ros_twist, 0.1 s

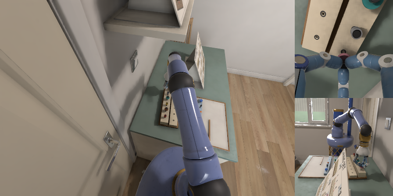R 651 195 88, 0 0 -100, 3 100 0, 7, tips 0 -12 132, 10 5 132, -11 6 132. Base. Camera 11 172 782, 57 17 -80, 28 -96 0

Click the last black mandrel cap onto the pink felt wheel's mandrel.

twist: {linear: {x: -0.008, y: -0.002, z: -0.018}, angular: {x: 0.00, y: 0.00, z: 0.00}}
gripper: {position: 0.000}
thumb: {thumb_x: 0.000, thumb_y: 0.000, thumb_z: 0.000}
index: {index_x: 0.000, index_y: 0.000, index_z: 0.000}
middle: {middle_x: 0.000, middle_y: 0.000, middle_z: 0.000}
cmd_vel: {linear: {x: 0.000, y: 0.000}, angular: {z: 0.00}}
